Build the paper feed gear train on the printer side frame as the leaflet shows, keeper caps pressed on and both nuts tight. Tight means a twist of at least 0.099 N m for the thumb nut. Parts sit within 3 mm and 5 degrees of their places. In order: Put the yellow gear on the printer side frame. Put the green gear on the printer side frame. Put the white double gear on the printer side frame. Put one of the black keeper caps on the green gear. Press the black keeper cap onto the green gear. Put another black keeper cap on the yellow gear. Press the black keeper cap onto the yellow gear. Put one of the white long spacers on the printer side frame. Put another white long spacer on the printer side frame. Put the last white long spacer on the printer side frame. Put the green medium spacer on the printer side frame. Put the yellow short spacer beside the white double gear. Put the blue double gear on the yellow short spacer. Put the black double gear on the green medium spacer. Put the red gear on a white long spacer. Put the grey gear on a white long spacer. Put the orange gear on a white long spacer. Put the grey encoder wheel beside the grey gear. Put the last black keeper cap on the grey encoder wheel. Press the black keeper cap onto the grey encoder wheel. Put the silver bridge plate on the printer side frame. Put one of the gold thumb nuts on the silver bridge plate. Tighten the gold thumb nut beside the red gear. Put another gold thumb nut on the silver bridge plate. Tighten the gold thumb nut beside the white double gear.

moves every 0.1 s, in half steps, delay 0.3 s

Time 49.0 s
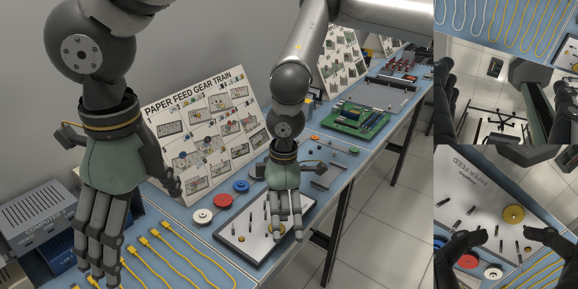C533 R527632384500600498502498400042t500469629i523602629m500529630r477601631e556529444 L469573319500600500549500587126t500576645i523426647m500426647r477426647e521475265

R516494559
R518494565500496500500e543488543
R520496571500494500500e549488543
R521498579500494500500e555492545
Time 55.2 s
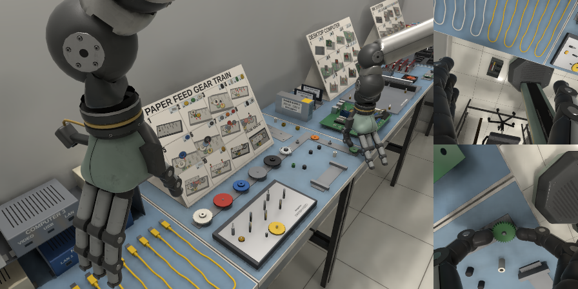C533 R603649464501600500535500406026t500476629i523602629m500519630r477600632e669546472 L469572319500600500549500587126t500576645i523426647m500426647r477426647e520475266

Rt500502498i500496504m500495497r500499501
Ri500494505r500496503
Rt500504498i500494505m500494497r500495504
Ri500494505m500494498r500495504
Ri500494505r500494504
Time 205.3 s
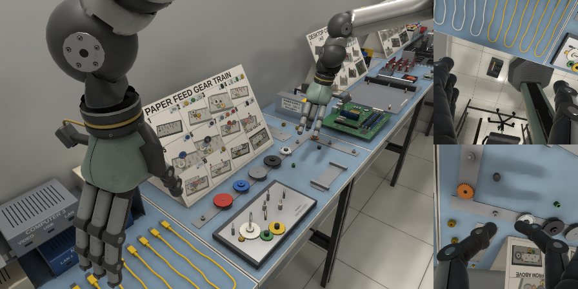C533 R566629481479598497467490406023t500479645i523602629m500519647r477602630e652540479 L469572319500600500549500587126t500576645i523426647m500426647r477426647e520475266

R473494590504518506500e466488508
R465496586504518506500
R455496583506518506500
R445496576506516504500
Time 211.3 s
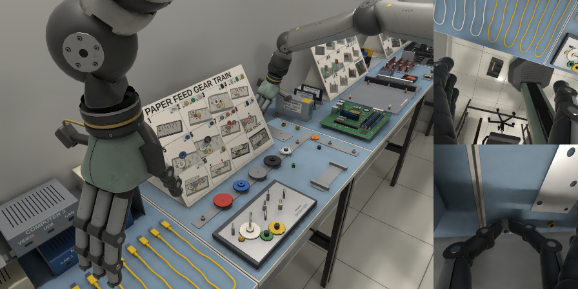C533 R533648535472596509444491418007t500486645i523591638m500511646r477593637e603547479 L469572319500600500549500587126t500576645i523426647m500426647r477426647e520475265

Ri500499500r500499500
Ri500501499r500498501
hold
Ri500499500r500497502
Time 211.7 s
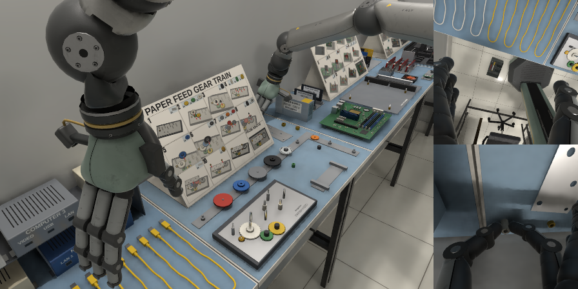C533 R533648535472596509444491418007t500486645i523588641m500511646r477591638e603547479 L469572319500600500549500587126t500576645i523426647m500426647r477426647e520475265

hold
R502494498
R502492498
R502490498
R502488498
R502484498
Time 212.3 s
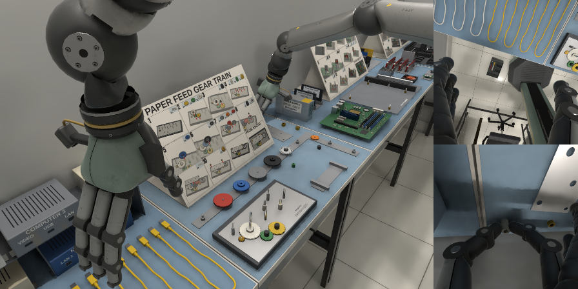C533 R533647535472596509444491418007t500486645i523586641m500511646r477586641e603547479 L469572319500600500549500587126t500576645i523426647m500426647r477426647e520475265

R502480498
R500480498
R500482498
R502486496
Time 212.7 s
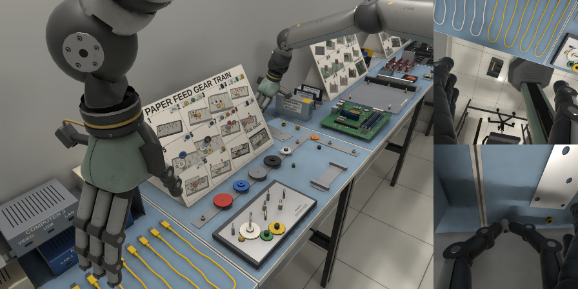C533 R533644535472596509444491418007t500486645i523586641m500511646r477586641e604545479 L469572319500600500549500587126t500576645i523426647m500426647r477426647e520475265

R502488496
hold
hold
hold
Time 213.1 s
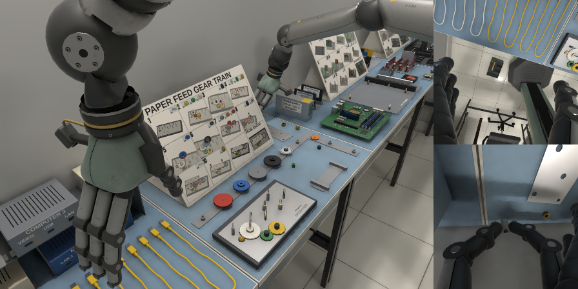C533 R533642535472596509444491418007t500486645i523586641m500511646r477586641e605544480 L469572319500600500549500587126t500576645i523426647m500426647r477426647e520475265

R502492496
R500486494
R500476492
R503468490
R507460486
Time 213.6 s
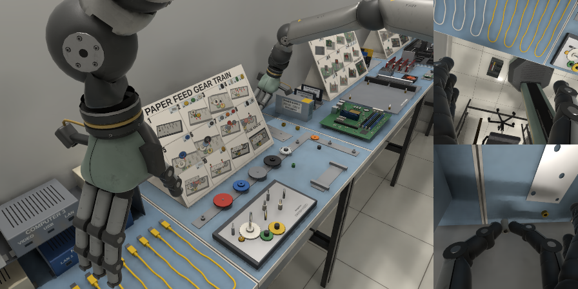C533 R533641535472596509444491418007t500486645i523586641m500511646r477586641e605543480 L469572319500600500549500587126t500576645i523426647m500426647r477426647e520475265

R511456479
R524460466500498498500
R541470455500496498500e561476508
R553480451500492500500e577482507
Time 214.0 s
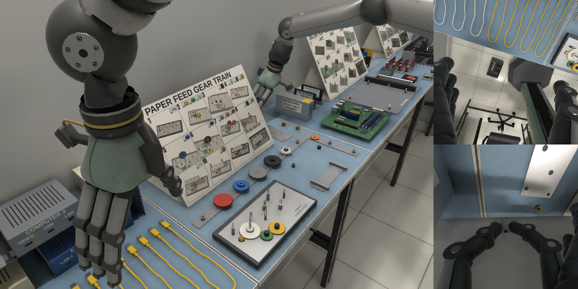C533 R533635533472596509444491418007t500486645i523586641m500511646r477586641e608540481 L469572319500600500549500587126t500576645i523426647m500426647r477426647e520475265

R561488448498488500500
R565492446498486500500
R569496444500484500500
R566498440500482500500
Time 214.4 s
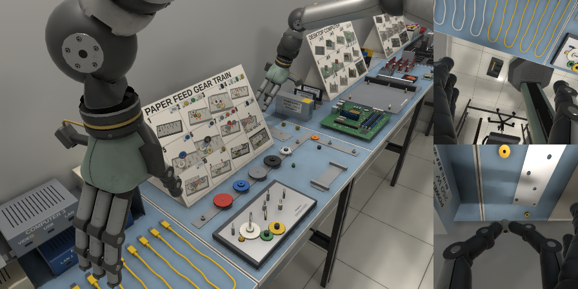C533 R541629525472596509446492416007t500486645i523586641m500511646r477586641e623535482 L469572319500600500549500587126t500576645i523426647m500426647r477426647e520475265

R560496434498480500500
R552498427498480498500
R539498423500482498500
R525498418500482500500
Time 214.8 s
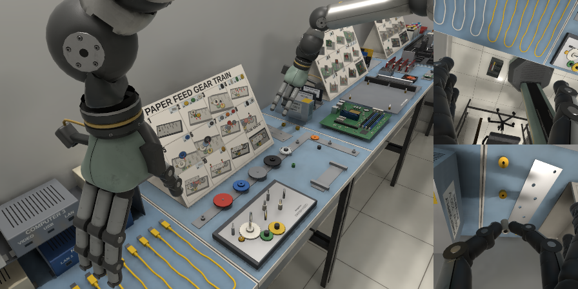C533 R557628511471596505458492409007t500486644i523586641m500511646r477586641e646538481 L469572319500600500549500587126t500576645i523426647m500426647r477426647e520475266

R517496415498482500500
R513498413498482500500
R512500409498482500500
R508500409500480498500
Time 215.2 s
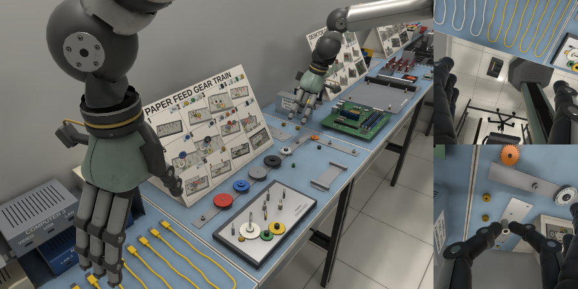C533 R564628495471596501471492405007t500486644i523586641m500511646r477586641e655540478 L469572319500600500549500587126t500576645i523426647m500426647r477426647e520475266

R501498412500480498500
R493500412500482500500
R484500409498482500500e471488510
R475498413498482500500e451480513
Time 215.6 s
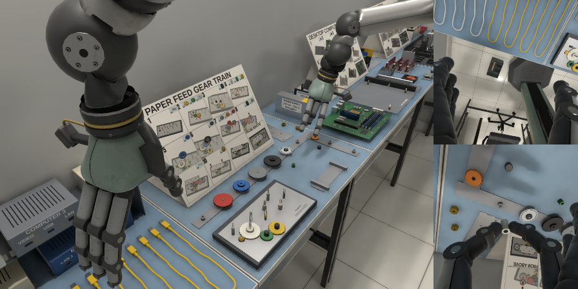C533 R566628476472596497485492401007t500486644i523586641m500511646r477586641e657541477 L469572319500600500549500587126t500576645i523426647m500426647r477426647e520475266

R465496420500482500500e433476516
R461496422500482500500
R461496422498482500500
R459500420498480500500
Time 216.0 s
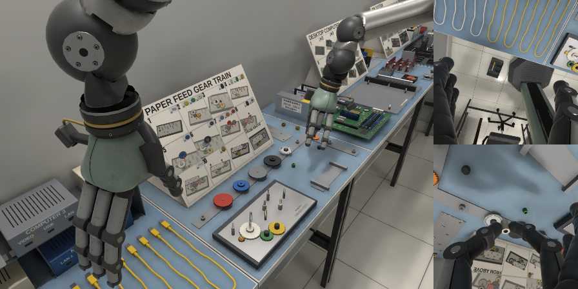C533 R562628459473596493497492400007t500486644i523586641m500511646r477586641e651539479 L469572319500600500549500587126t500576645i523426647m500426647r477426647e520475266

R459502424500482500500
R459500424500486500500
R461498424500488500500
R463498426e407484490
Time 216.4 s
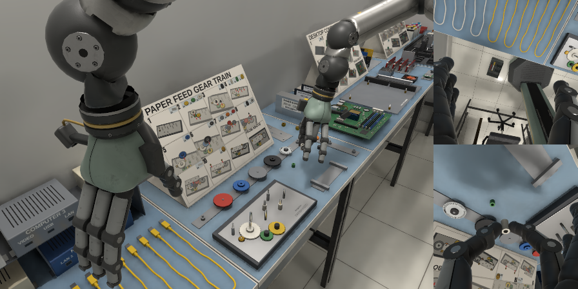C533 R552628440474596489512491401007t500486644i523586641m500511646r477586641e629534482 L469572319500600500549500587126t500576645i523426647m500426647r477426647e521475266

R466498430e413486485
R466500432e417492481
R470502438e420496477
R473500446
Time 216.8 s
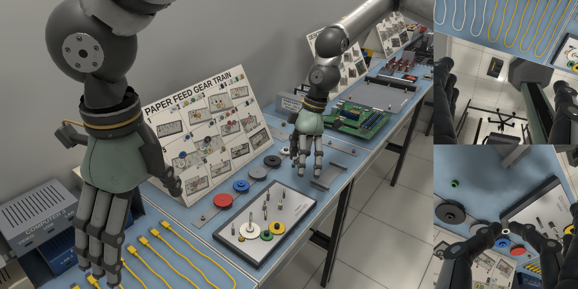C533 R543628425475596487519492402007t500487644i523586641m500511646r477586641e609530480 L469572319500600500549500587126t500576645i523426647m500426647r477426647e520475266

R479506453
R486514465
R495516476
R499514488498498502500
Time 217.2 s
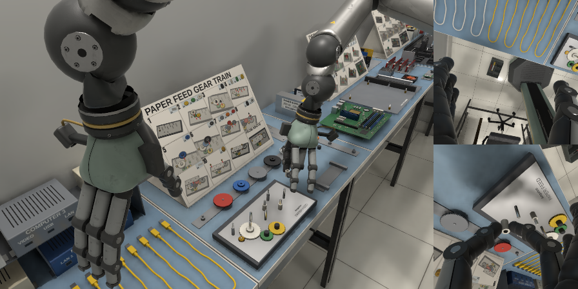C533 R537629412475596487519492402007t500487644i523586641m500511646r477586641e593530475 L469572319500600500549500587126t500576645i523426647m500426647r477426647e520475266

R504510494
R504504498
R502500498500500500500
hold
